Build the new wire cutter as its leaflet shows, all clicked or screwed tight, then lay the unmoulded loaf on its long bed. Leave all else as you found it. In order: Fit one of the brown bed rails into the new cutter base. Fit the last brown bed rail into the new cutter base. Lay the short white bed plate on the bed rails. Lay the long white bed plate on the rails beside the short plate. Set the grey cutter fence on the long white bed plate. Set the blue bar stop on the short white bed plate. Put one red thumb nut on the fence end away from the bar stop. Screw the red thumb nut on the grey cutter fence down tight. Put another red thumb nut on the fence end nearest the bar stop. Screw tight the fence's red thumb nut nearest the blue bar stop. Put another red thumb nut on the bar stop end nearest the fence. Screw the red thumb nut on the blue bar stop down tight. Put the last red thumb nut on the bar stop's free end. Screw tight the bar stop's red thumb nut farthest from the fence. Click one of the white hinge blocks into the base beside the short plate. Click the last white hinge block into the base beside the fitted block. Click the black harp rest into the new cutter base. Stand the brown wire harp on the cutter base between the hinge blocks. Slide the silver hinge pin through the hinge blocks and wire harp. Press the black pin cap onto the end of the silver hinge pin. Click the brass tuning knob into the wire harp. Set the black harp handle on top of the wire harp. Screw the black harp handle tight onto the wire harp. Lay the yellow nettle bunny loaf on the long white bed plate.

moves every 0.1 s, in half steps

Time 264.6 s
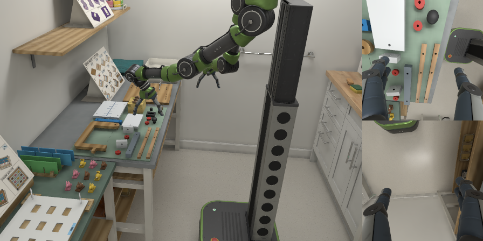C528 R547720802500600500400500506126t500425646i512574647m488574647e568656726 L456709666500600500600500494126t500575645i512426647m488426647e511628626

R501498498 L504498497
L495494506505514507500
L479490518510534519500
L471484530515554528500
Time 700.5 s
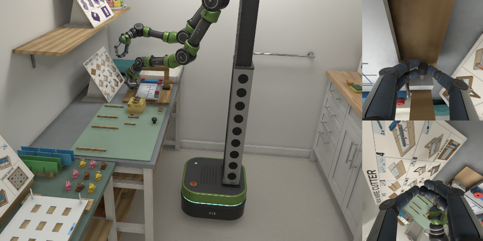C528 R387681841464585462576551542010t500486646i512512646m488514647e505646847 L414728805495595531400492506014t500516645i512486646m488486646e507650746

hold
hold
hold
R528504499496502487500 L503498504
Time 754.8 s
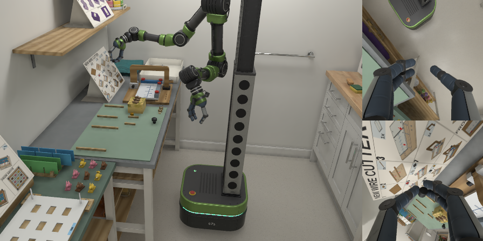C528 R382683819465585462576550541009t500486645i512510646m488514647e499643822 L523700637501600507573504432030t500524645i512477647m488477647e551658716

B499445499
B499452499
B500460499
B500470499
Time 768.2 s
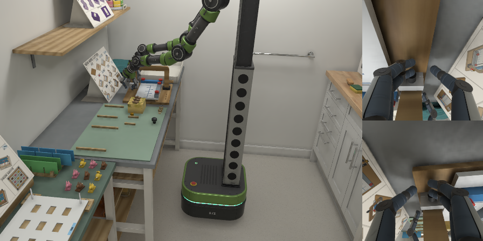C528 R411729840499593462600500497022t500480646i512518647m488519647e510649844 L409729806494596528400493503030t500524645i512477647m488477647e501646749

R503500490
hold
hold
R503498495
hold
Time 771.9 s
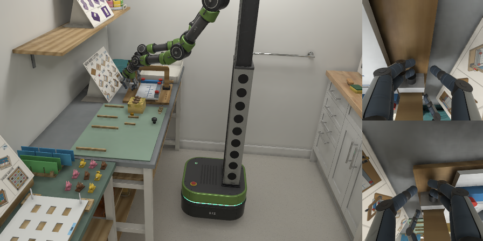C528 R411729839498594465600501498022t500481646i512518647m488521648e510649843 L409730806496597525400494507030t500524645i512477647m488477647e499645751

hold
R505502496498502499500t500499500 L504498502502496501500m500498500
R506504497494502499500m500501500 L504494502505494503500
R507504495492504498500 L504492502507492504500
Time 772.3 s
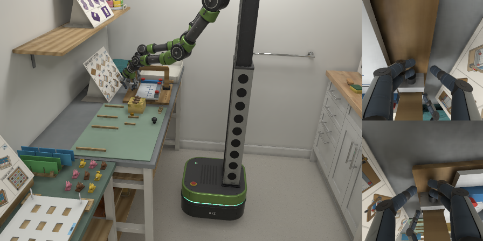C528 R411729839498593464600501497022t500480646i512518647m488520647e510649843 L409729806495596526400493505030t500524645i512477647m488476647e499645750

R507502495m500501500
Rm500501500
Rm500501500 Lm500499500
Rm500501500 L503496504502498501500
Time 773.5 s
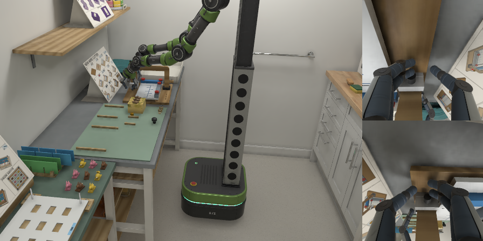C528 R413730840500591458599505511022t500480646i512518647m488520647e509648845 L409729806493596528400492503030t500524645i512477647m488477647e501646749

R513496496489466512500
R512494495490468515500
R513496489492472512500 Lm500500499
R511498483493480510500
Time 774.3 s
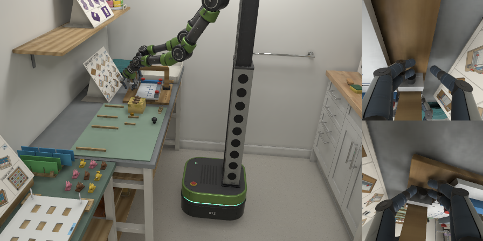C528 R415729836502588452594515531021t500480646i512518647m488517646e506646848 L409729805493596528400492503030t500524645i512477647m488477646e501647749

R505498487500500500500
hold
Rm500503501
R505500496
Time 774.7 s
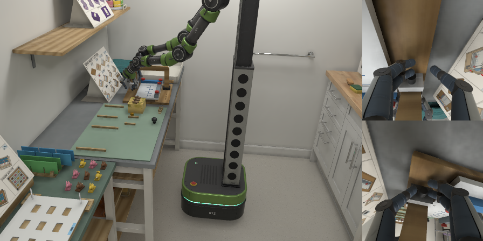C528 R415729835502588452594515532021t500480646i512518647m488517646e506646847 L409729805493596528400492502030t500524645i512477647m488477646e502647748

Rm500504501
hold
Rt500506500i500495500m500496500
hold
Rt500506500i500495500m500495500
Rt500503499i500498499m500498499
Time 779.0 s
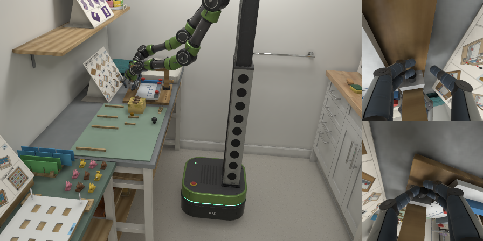C528 R415729836504588453592515536008t500486646i512510646m488514647e504645848 L409728805481591538402478504030t500524645i512477647m488477646e508651744

Ri500502501
Ri500501500
Rt500502499i500501500
Rm500497499
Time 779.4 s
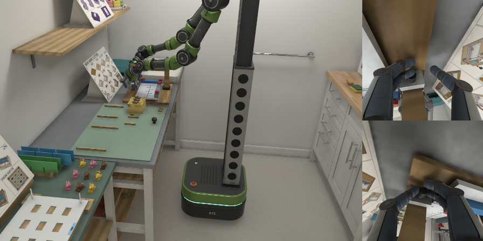C528 R415729836504588453592515536010t500485646i512511646m488514647e504645848 L409728805482591538402478504030t500524645i512477647m488477646e508651744

R502496496i500501500
R503496495
R504498493t500503499i500499500m500495498
R502498492t500505498i500498499m500494498
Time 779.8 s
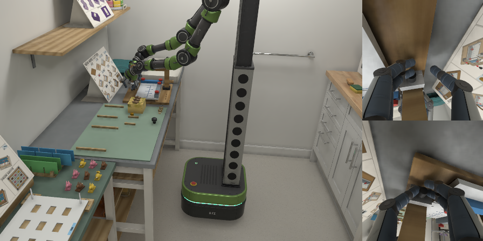C528 R415729835504588453592515536010t500486646i512512646m488514647e504645848 L409728805482591538402478504030t500524645i512477647m488477646e508651744

R502498492t500502499i500499500m500497499
Rt500499500i500501500m500501500
Rt500498500i500503500m500502500
Rt500497500i500504500m500503500
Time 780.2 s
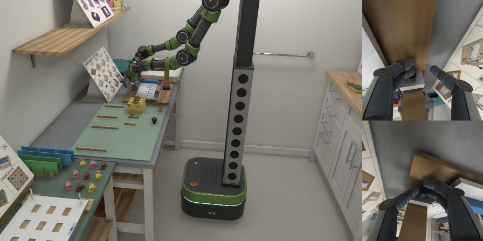C528 R415729835504588453592515536012t500485646i512511646m488515647e504645848 L409728805482591538402478504030t500524645i512477647m488477646e508651744

Rt500496500i500505500m500504500
Rt500495500i500505500m500504500
Rt500497500i500504501m500502500
Ri500503501
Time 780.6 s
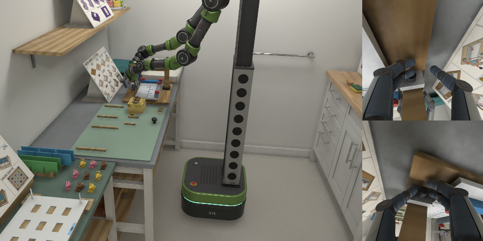C528 R415729835504588453592515536021t500480646i512517646m488519647e504645848 L409728805482591538402478504030t500524645i512477647m488477646e508651744

R503498506
R504498518
R501496525498504504500m500501500
R495494527498514508500
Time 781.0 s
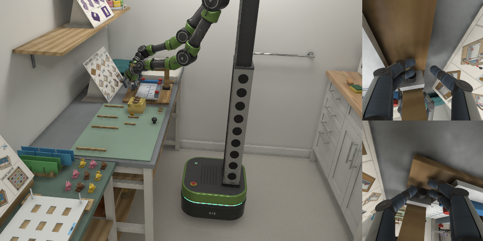C528 R415729837504588452592515536022t500480646i512518646m488519647e504645849 L409728805482591538402478504030t500524645i512477647m488477646e508651744

R491492522498524517500
R486492513498530521500
R489492503498530521500
R491494495498524517500
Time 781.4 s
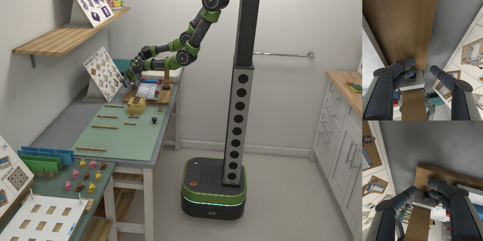C528 R412728840488587452594525521022t500480646i512518646m488519647e512649847 L409728805482591538402478504030t500524645i512477647m488477646e508651744

R496496491 L503498499
R497498489 L502498501
R498498490499502502500
hold
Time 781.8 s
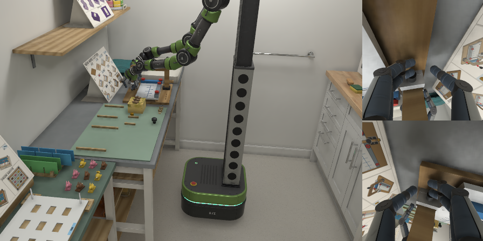C528 R411728839481586452594529516022t500480646i512518646m488520647e514651846 L409728805482591538402478504030t500524645i512477647m488477646e508651744

R503498495m500499500
hold
Lm500500501
hold
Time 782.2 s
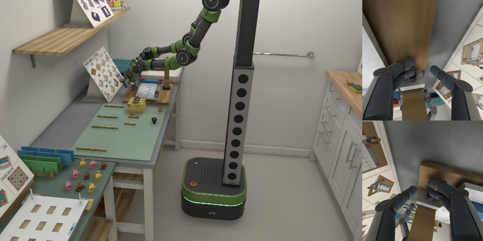C528 R411728839481586452594530515022t500480646i512518646m488519647e515651846 L409728805482591538402478504030t500524645i512477647m488477646e508651744

Rm500499499
R502498492 L502498505
R500498487 L502498510
R501498480m500499500 L502496514
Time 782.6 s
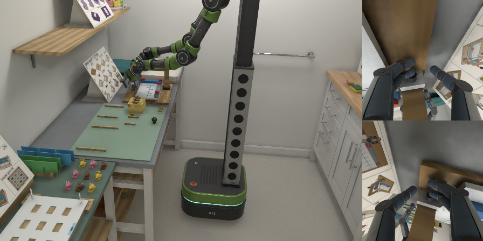C528 R411728838481586453594530515022t500480646i512518646m488520646e515651846 L409728805482591538402478505030t500524645i512477647m488478647e508651744

R501500476 L502496519
R503500477
Lm500498501
Rm500495501 L500494518
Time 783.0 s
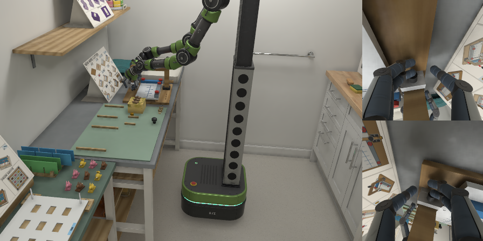C528 R410728838481586454594530516023t500480646i512518646m488522646e515651845 L410729806482591536402479506029t500524645i512477647m488479645e508651745

Lm500497502
Rm500493501 Lm500496502
Rm500492500 Lm500495503
Rm500491500
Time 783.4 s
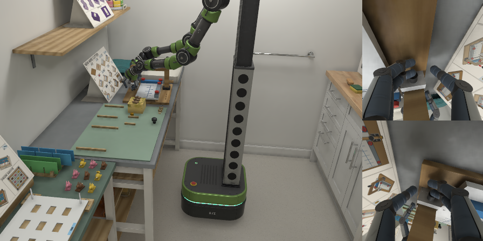C528 R410727838481587454594530517024t500480646i512518646m488523647e515651845 L410729806482591536402479506029t500524645i512477647m488479645e508651745

R502502474m500491499 L498492521m500494503
R500502469m500491499 L497494528m500494503
R500502466m500490499 L498494530m500494503
R501502464 Lm500494504
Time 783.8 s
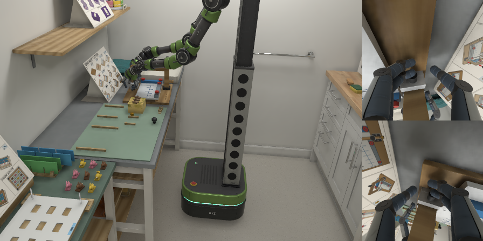C528 R410727838481587454594530517024t500480646i512518646m488523647e514651845 L409729806483592536402479507029t500524645i512477647m488479645e507650745

Rm500488498 L498492530m500493504
Rm500486497
Rm500485497 Lm500492505
Rm500484497
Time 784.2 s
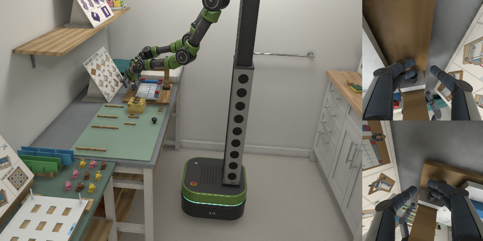C528 R410727838481587455594529518024t500480646i512518646m488524647e514651845 L409729806483592536402479507029t500524645i512477647m488478645e507650745

Rm500483497 Lm500492505
R502504461m500482496 L498494535
R502506458m500481496 L496494538m500491505
R500498500500500500500i500501500 L500500500500500500500
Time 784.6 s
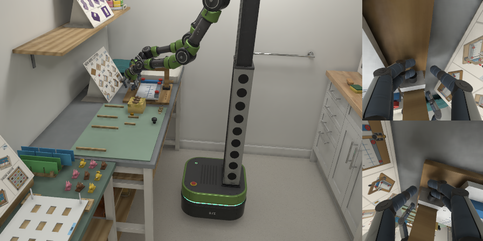C528 R410727838481588456594529519024t500480646i512518646m488524647e514650845 L409728806483592535403479508030t500524645i512477647m488478646e506650746

Rm500480496
R500500500m500480495 Lm500491504
hold
Rm500506501 Lm500498500
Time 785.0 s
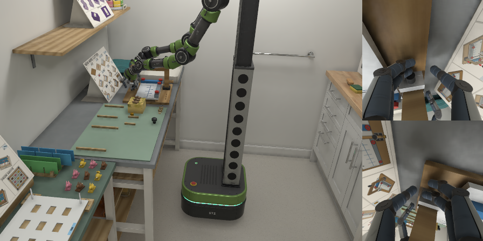C528 R409727838482588455594529519015t500480646i512519647m488505643e514651845 L409729806484592535403479509033t500524645i512477647m488472650e506650745

R504496500m500512503 Lm500499500
R504496502m500513503 Lm500501499
R502498505 Lm500501499
R503498508m500507502 L502498496m500501498
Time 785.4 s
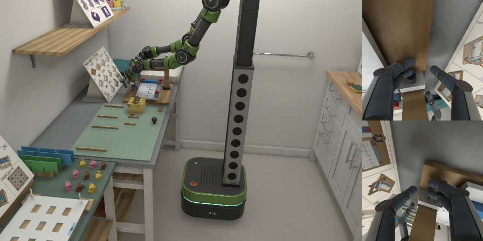C528 R410727839481587455594529519021t500480646i512519647m488517646e514651845 L409729806483592535403479508032t500524645i512477647m488473649e506650745

R502498510m500504501 L501498494m500502498
R502498513m500501500 L501496489
R503498515 L502496488m500502499
R502498513 Lm500502500
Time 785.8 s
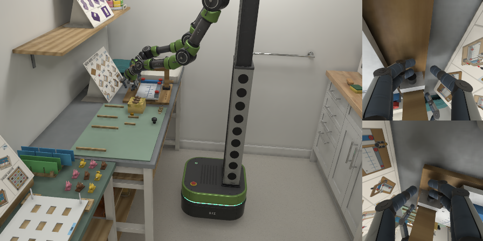C528 R410727841481587455594529518022t500480646i512519647m488519647e514650846 L409729805483592535402479508031t500524645i512477647m488475647e507651745

L502498492m500502500
hold
R503498499
hold
hold
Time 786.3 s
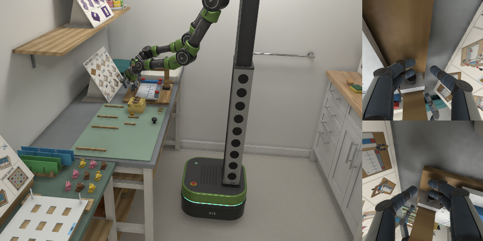C528 R410727842481587455594529519022t500480646i512519647m488519646e513650847 L409729804483592535402479508030t500524645i512477647m488477647e507651744

R501496498501504503500t500493500i500507500m500507500 L500498500499500502500t500507500i500493500m500493500
R501494498504506505500t500485500i500515500m500515500 L498496499496500503500t500515500i500485500m500485500
R499494497506510505500t500482500i500518500m500518500 L496494498
R497492496507512508500m500513500 L496494498495500504500
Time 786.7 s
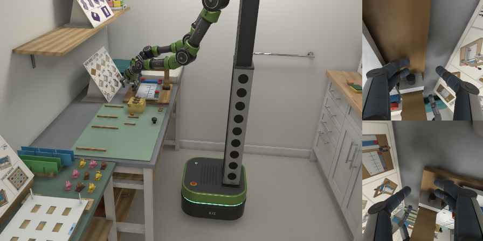C528 R409727842478588458594531516052t500465646i512534647m488534647e515651846 L408728804482592534403478508055t500537645i512465647m488465647e507651745

R497492496509514509500 L496494500
R497492496509514509500 L494494499495500504500
R499492497509512509500 L494492499495498504500
R497492496507512508500 L495494497
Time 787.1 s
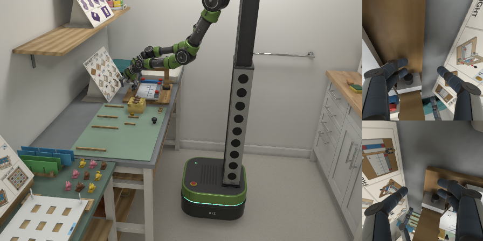C528 R408726842470589464593535510060t500461646i512538647m488538647e520654843 L407727804480593531403476508059t500539645i512463647m488462647e507650745

R497494496507510508500 L496494498497500505500
R499494497505510507500 L496494498
R499496497503508506500 L498494499498500504500
R499496497504508505500 L499496497
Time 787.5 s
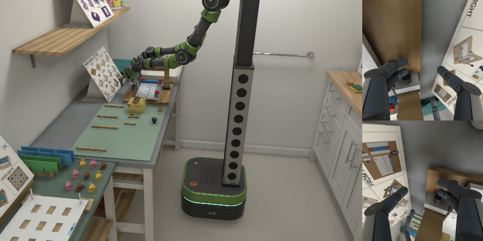C528 R408725841465588469592539506060t500461646i512538647m488538647e523655842 L406727804478593530404474508059t500539645i512463647m488462647e507650746

L499496497
R501496498503504504500 L499498497499500502500
R501496498 L500498500
R502496496 L501498503
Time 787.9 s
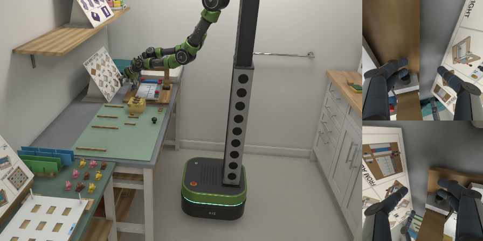C528 R407725841463588471592540505060t500461646i512538647m488538647e524655841 L406727804477593530404473508059t500539645i512463647m488462647e506650746

R502498492 L503498504
R503498490 L502498505
R501498489 L502498505
R501498489 L503498506
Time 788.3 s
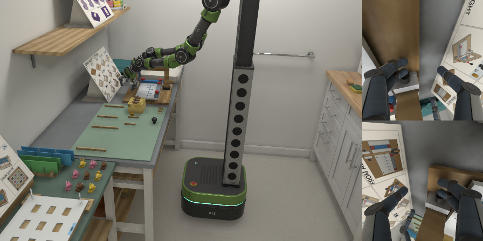C528 R407725840463588471592540505060t500461646i512538647m488538647e525655841 L405727805477593530404473508059t500539645i512463647m488462647e506650746

R501498489 L503498506
R503498490 L503498506
R502498492
R502498492 L503498504
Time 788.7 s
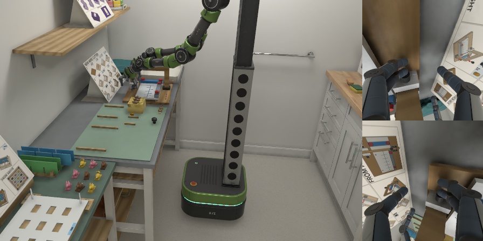C528 R407725839463588471592540505060t500461646i512538647m488538647e525656840 L406727806477593530404473508059t500539645i512463647m488462647e506649747

hold
hold
hold
hold
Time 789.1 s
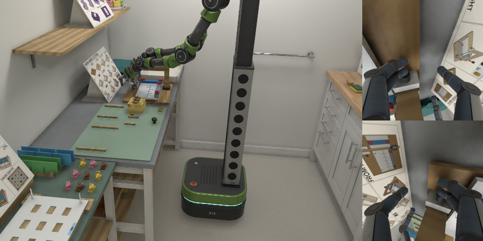C528 R407725838463588471592540505060t500461646i512538647m488538647e525656840 L406727806477593530404473509059t500539645i512463647m488462647e506649747

L502498496
L501498494m500499500
R502498496
R503498495
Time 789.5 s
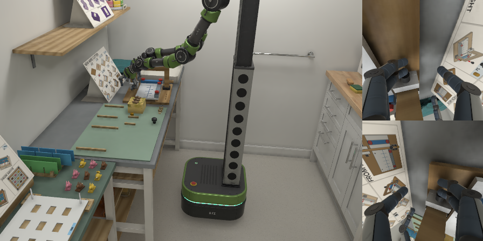C528 R407725838463588471592540505060t500461646i512538647m488538647e525656840 L406727806477593530404473509060t500539645i512463647m488462647e506649747

R503498495 L502498496
hold
hold
R502498501 L503498499
R503498508 L503498504
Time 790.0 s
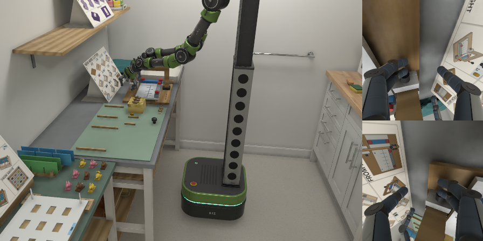C528 R407725838463588471592540505060t500461646i512538647m488538647e525656840 L406727806477593530404473508060t500539645i512463647m488462647e506650747

L502498505
L502498505
L503498504
hold
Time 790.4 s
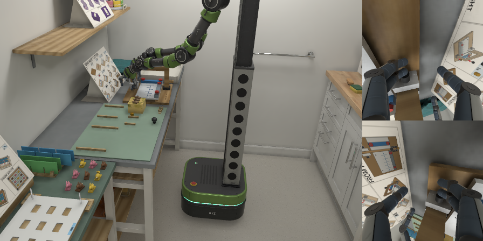C528 R407725839463588471592540505060t500461646i512538647m488538647e525656840 L406727806477593530404473509060t500539645i512463647m488462647e505649747

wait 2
L503496504500498500500
R502498501
R501498503
L501496503
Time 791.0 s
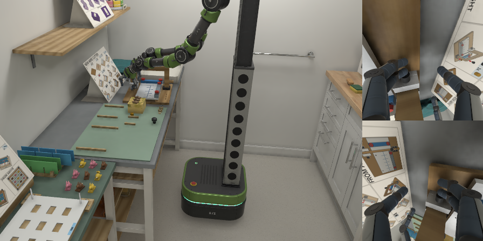C528 R407725839463588471592540505060t500461646i512538647m488538647e525656840 L406727806477593529404474509059t500539645i512463647m488462647e505649747

hold
hold
R505500503498494495500t500504500i500496500m500496500
R510502507497488489500t500512500i500488500m500488500
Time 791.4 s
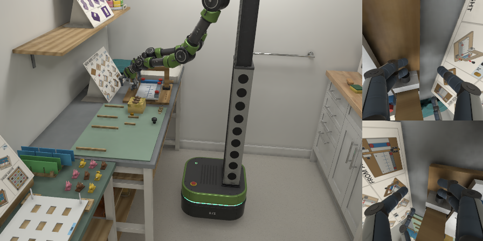C528 R407725839464588470592539505059t500461646i512537647m488537647e524655841 L406727806477593529404474509059t500539645i512463647m488462647e505649747

R514504507494482486500t500512500i500488500m500488500
R516506504491478482500t500512500i500488500m500488500
R519508498490474479500t500504499i500497499m500497499
R519508498490472479500t500516495i500488497m500488497
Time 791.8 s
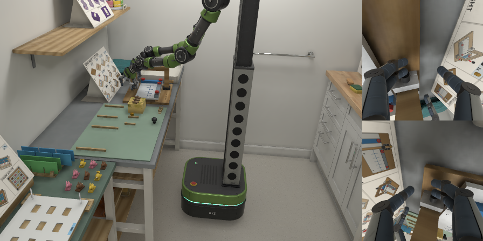C528 R410726840476590463594531515033t500475645i512525646m488525646e519653843 L406727806477593529404474509059t500539645i512463647m488462647e505649747

R519508498491472478500t500503500i500498500m500498500
R519508498490472477500t500513496i500490498m500490498
R518508496490472477500t500497502i500500501m500500501
R518506496490474479500t500503500i500497500m500497500
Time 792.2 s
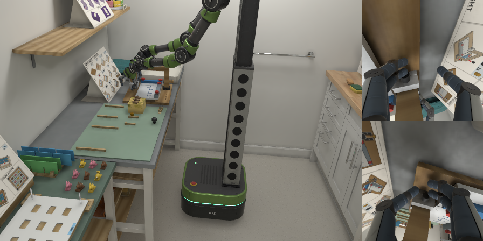C528 R413728839495589455594520529015t500485643i512517645m488517645e509648847 L406727806477593529404474509060t500539645i512463647m488462647e505649747

R514504491494482486500t500507498i500494499m500494499
R509500487t500497501i500501501m500502501
R507498483499496497500t500494502i500503501m500503501
R505498482
